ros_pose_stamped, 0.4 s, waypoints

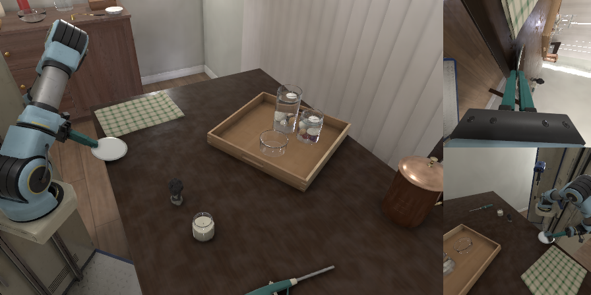R 476 -65 29, 15 -90 -42, 9 -41 91, 6. Camera -185 -787 739, 72 25 -65, 32 -95 0
pose: {position: {x: 0.4761, y: -0.0645, z: 0.0290}, orientation: {x: 0.838, y: 0.078, z: 0.041, w: 0.539}}
gripper: {position: 0.0058}

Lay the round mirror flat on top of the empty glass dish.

pose: {position: {x: 0.4961, y: -0.1190, z: 0.0946}, orientation: {x: 0.834, y: 0.077, z: 0.041, w: 0.545}}
gripper: {position: 0.0005}
